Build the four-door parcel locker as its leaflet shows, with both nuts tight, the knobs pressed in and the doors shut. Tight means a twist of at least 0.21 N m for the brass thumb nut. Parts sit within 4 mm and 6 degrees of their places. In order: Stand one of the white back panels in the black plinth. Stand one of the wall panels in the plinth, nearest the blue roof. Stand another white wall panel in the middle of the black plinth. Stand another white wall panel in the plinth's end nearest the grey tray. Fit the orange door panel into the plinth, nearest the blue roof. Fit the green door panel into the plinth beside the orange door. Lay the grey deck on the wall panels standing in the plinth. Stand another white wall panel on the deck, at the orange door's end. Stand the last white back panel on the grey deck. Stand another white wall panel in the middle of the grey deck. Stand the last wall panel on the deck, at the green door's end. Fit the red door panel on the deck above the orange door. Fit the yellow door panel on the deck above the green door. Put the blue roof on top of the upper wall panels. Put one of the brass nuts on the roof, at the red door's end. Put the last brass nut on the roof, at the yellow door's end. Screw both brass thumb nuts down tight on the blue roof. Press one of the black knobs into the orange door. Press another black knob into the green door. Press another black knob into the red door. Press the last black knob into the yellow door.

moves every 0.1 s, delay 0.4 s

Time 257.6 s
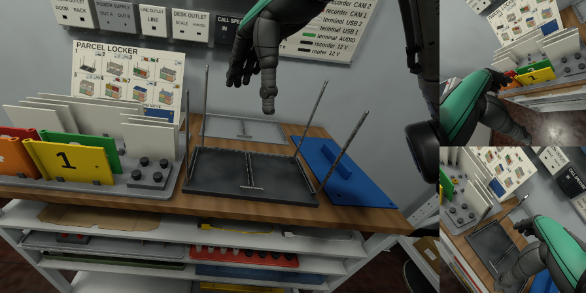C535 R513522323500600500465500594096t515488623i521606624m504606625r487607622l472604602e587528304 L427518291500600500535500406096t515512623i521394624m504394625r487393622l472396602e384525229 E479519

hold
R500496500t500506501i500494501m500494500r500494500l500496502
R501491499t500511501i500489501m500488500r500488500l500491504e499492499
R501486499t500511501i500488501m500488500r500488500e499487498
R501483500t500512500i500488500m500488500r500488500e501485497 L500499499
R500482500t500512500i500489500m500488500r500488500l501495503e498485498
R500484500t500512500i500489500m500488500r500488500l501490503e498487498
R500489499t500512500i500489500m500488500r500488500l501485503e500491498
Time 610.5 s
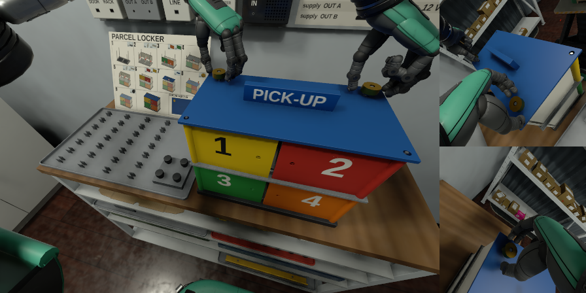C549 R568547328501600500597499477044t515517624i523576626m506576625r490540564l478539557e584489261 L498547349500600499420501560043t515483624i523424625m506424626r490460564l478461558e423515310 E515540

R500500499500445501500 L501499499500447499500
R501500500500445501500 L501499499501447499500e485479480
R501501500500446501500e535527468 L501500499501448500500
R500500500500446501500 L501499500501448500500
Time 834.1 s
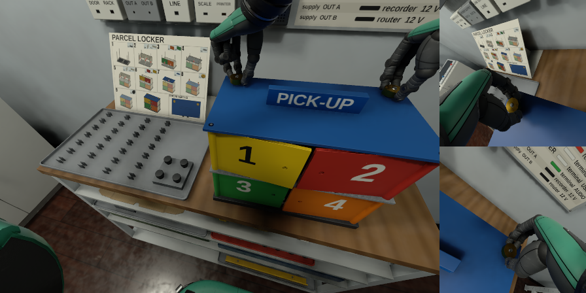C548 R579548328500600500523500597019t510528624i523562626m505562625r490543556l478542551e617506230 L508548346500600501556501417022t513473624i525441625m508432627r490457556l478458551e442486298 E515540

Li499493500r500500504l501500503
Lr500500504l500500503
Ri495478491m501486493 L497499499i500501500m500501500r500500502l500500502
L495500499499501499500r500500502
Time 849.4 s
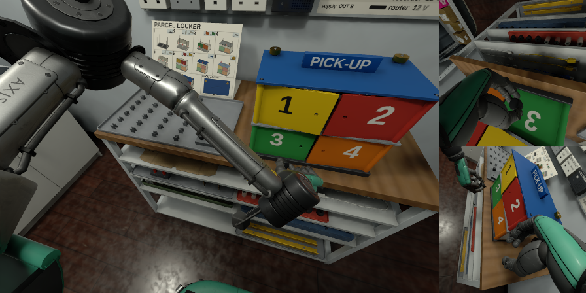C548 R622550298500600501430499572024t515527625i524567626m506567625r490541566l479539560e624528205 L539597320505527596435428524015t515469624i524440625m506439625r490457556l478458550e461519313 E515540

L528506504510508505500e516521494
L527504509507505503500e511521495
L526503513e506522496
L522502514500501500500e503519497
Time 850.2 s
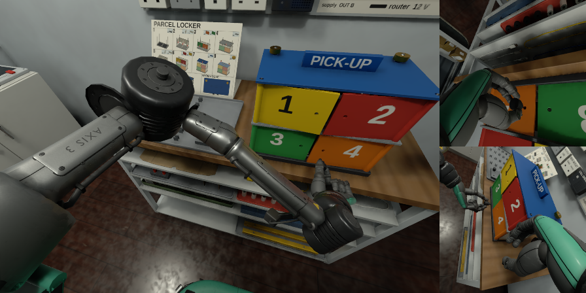C548 R622550297500600501430499572024t515527625i524567626m506567625r490541566l479539560e624528205 L563600320526499597451414512015t515469624i523440625m506439625r490457556l478458550e474540309 E515540

hold
L500500500
L500499501t501487496
L500499503500499500500e498505500
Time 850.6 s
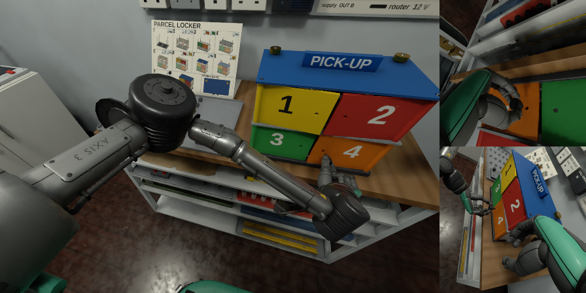C548 R622550298500600501430499572024t515527625i524567626m506567625r490541566l479539560e624528205 L567601324526500597451414513015t515469624i523440625m506439625r490457556l478458550e475544309 E515540

L499499504500498500500e497509500
L499499504e496510500
L500499503499499500500e496509500
L500499503e497509499
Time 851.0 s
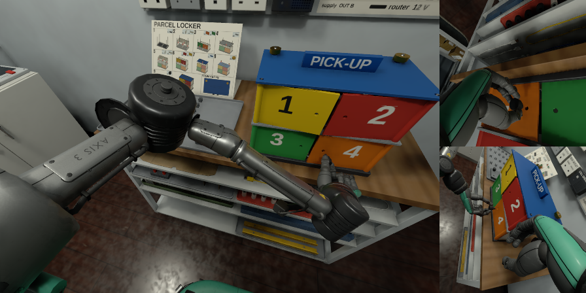C548 R622550298500600501430499572024t515527625i524567626m506567625r490541566l479539560e624528205 L567601324526500596451414513015t515470624i524440625m506439625r490457556l478458550e475544309 E515540

L500499503500499500500e497509499
L500499504e497508499
L501499504e498507500
L501499504
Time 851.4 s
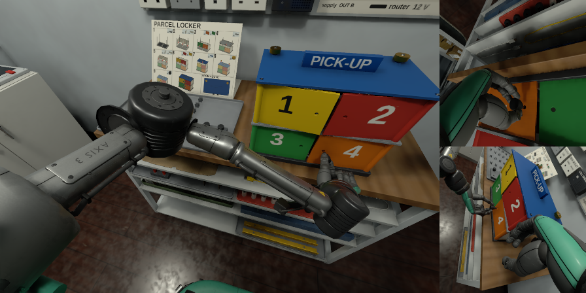C548 R622550297500600501430499572024t515527625i524567626m506567625r490541566l479539560e624528205 L567601325524501597451414513015t515470624i524440625m506439625r490457556l478458550e473548309 E515540

L501500504
L501499505
L500499504
L500499503
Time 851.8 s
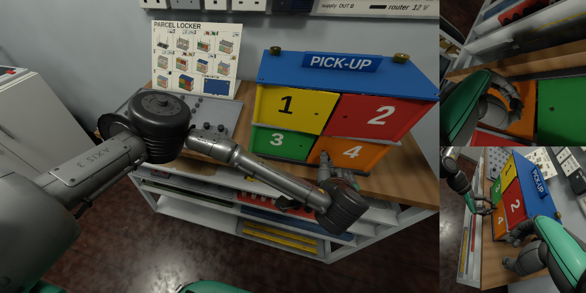C548 R622550298500600501430499572024t515527625i524567626m506567625r490541566l479539560e624528205 L567600327523501597451414513015t515470624i524440625m506439625r490457556l478458550e472551309 E515540

L500499503
L500500504
L500500504
L501500504t501486496m500508496
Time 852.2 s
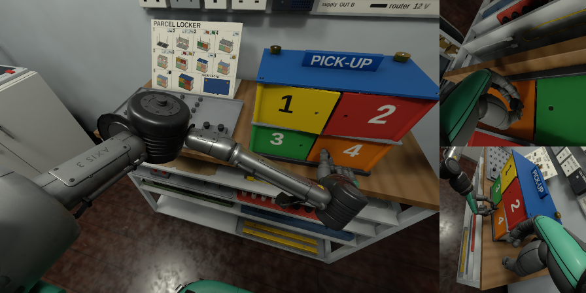C548 R622550297500600501430499572024t515527625i524567626m506567625r490541566l479539560e624528205 L567600328524501597451414513015t515470624i524440625m506439625r490457556l478458550e472551309 E515540

L501499504t501487497m500507497
L501499503
L500499503
L501500503
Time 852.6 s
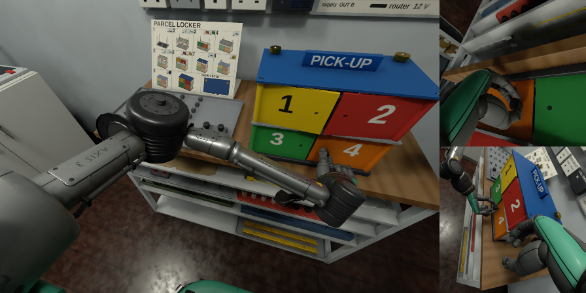C548 R622550297500600501430499572024t515527625i524567626m506567625r490541566l479539560e624528205 L567600330524501597451414513015t515470624i524440625m506439625r490457556l478458550e471551309 E515540

L501500504
L501499505t501486496m500508497
Lt501483495i499507498
L500500500t501481494i499508497m500509496
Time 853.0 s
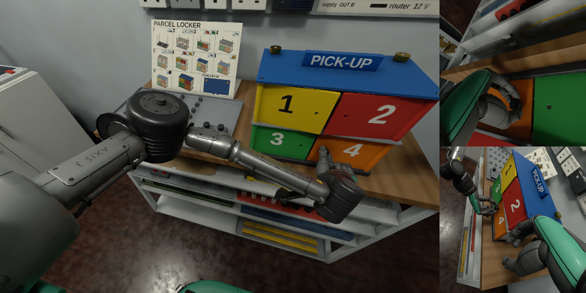C548 R622550297500600501430499572024t515527625i524567626m506567625r490541566l479539560e624528205 L568600331524501597451414513015t515470625i524440625m506439625r490457556l478458550e471551309 E515540

Li498509497
hold
hold
hold
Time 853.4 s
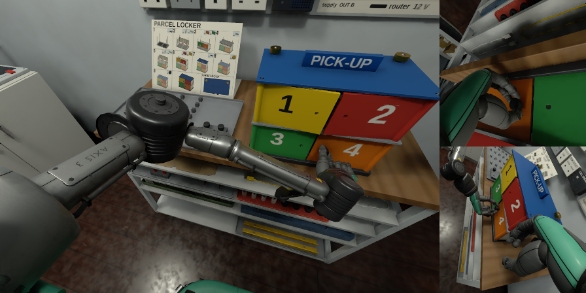C548 R622549297500600501430499572024t515527625i524567626m506567625r490541566l479539560e624528205 L568600332524501597451414513015t515470624i524440625m506439624r490457556l478458550e472551309 E515540

hold
Li499508497
Lt500491498i499504499m500504499
Lt500501500i500499500m500500501
L500499501m500499500
Lt500501500i500498500m500498500
Lt500502500i500498500m500498499
Lt500503500i500497500m500497500
Lt500508500i500490500m500490500r500501502l500501501
Li500488500m500489501r500502506l501502505
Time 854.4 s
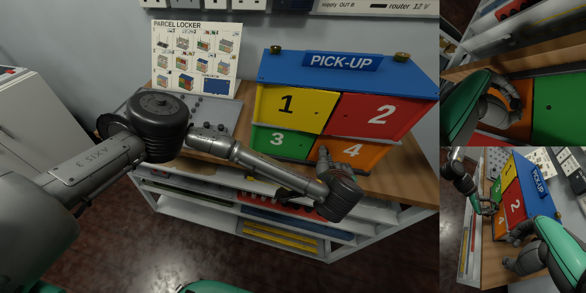C548 R622550297500600501430499572024t515527625i524567626m506567625r490541566l479539560e624528205 L568600331524501597451414513018t515472625i524438625m506438625r490457556l478458550e471551309 E515540

Li500493500m500493500r500502504l500502504
Lm500498500r500501507l501501506
Lr500501505
Lr500501505l501500504
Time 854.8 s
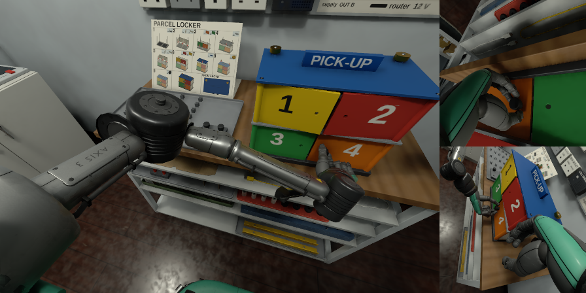C548 R622550297500600501430499572024t515527625i524567626m506567625r490541566l479539560e624528205 L568600332524501597451414512026t515475625i524434625m506434625r490457556l478458551e471551309 E515540

Lr500500502l500500502
Lr500500501
hold
hold
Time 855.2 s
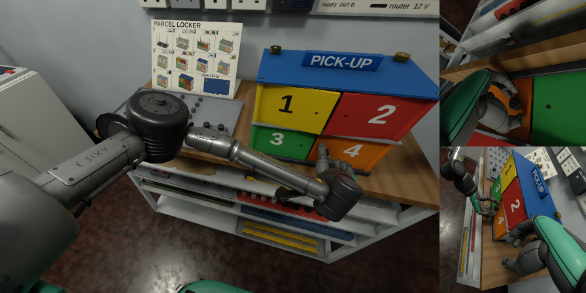C548 R622550297500600501430499572024t515527625i524567626m506567625r490541566l479539560e624528205 L568600332524501597451414512038t515480625i524427625m506427625r490459564l479461557e471551309 E515540

L499500497
L498499492
L496499489499500500500
L495499488498499500500
L492499487496497498500
L490499484494495497500
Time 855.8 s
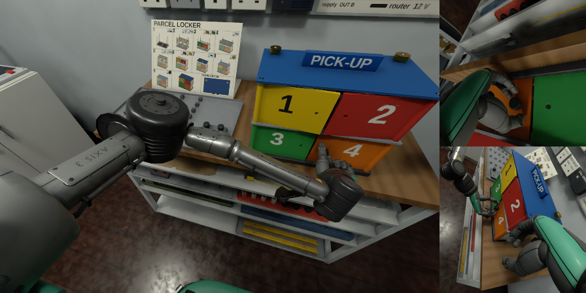C548 R622550297500600501430499572024t515527625i524567626m506567625r490541566l479539560e624528205 L568600331524501597451414513038t515480625i524427625m506427625r490460566l478461559e471551309 E515540

L486498482492493495500
L482497480489491494500
L477495483487490493500
L473493488487489493500
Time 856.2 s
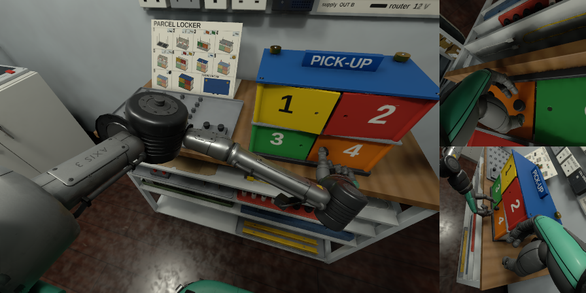C548 R622550297500600501430499572024t515527625i524567626m506567625r490541566l479539560e624528205 L566600327522503597450414514038t515480625i524427625m506427625r490460566l478461559e471552309 E515540

L468492495486489493500
L465491502486489493500
L463491507486488492500e462499506
L462492509486488492500
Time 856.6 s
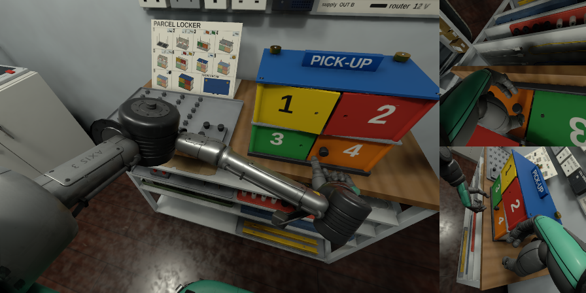C548 R622550297499600501430499572024t515527625i524567626m506567625r490541566l479539560e624528205 L558599319512517598442421521038t515480625i524427625m506427625r490460566l478461559e466554310 E515540

L462492510486489493500
L463492510486489493500
L463492511486489493500
L463492510486488493500
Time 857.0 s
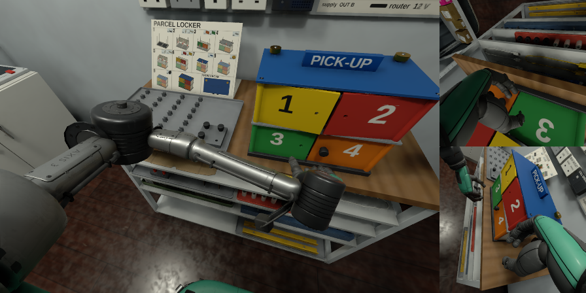C548 R622550297499600501430499572024t515527625i524567626m506567625r490541566l479539560e624528205 L544597319500535594431433525038t515480625i524427625m506427625r490460566l478461559e453555312 E515540

L464492511486489493500
L466492513486489493500
L468493516486489493500
L471495519486489493500
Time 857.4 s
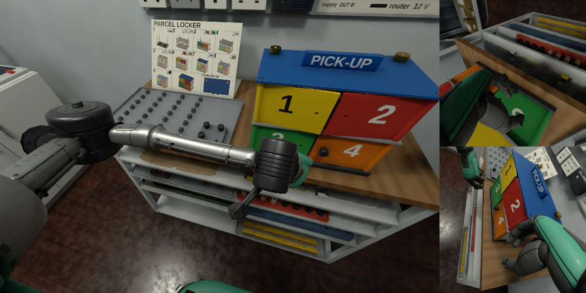C548 R622550297499600501430499572024t515527625i524567626m506567625r490541566l479539560e624528205 L529594323491554584420446526038t515480625i524427625m506427625r490460566l478461559e435555312 E515540

L475497524486489492500
L479499527486489492500
L482501531486489493500e485494493
L484501535486489493500
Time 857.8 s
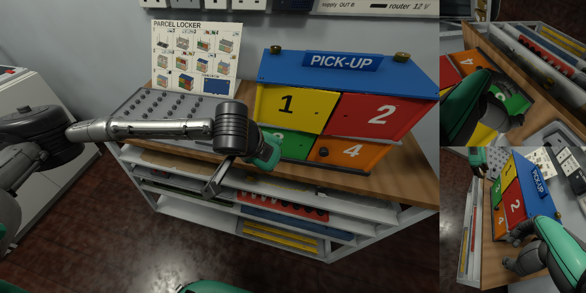C548 R622550297499600501430499572024t515527625i524567626m506567625r490541566l479539560e624528205 L515592327486570570411459523038t515480625i524427625m506427625r490460566l478461559e418554308 E515540

L487502538486489493500
L491503538486489492500
L494504539486489492500
L494504540486489493500
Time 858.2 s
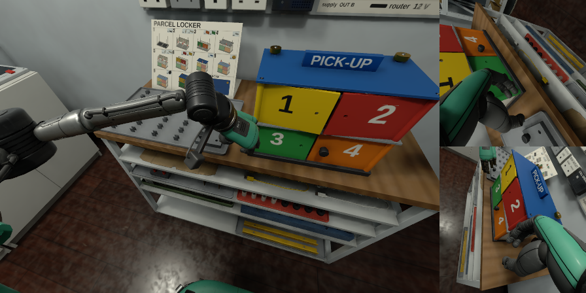C548 R622550297500600501430499572024t515527625i524567626m506567625r490541566l479539560e624528205 L506592337485584552405473515038t515480625i524427625m506427625r490460566l478461559e409552304 E515540

L493504540486489493500
L492504540487489492500
L492504537488490493500
L493505533489491494500
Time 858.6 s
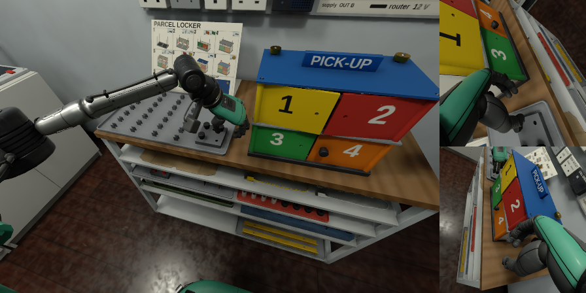C548 R622550297500600501430499572024t515527625i524567626m506567625r490541566l479539560e624528205 L502594352488594531401486504038t515480625i524427625m506427625r490460566l478461559e410553304 E515540

L495508526491492495500
L496514519494494496500
L497517511497497498500
L498516505
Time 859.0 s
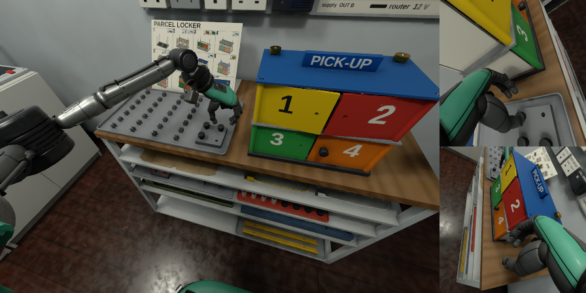C548 R622550297500600501430499572024t515527625i524567626m506567625r490541566l479539560e624528205 L499596367494599510400495491038t515480625i524427625m506427625r490460566l478461559e416554307 E515540

L500510501
L500504500
hold
hold
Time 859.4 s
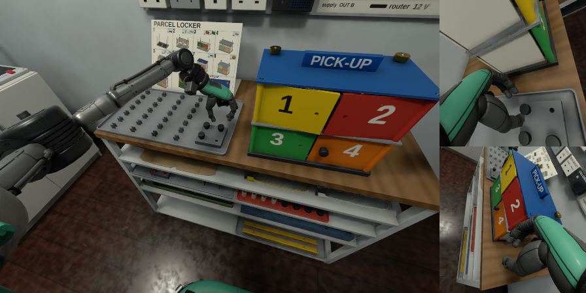C548 R622550297500600501430499572024t515527625i524567626m506567625r490541566l479539560e624528205 L497601375499600500401499483038t515480625i524427625m506427625r490460566l478461559e422556309 E515540

L499505500
L498510500
L498513499e498502499
L498512499
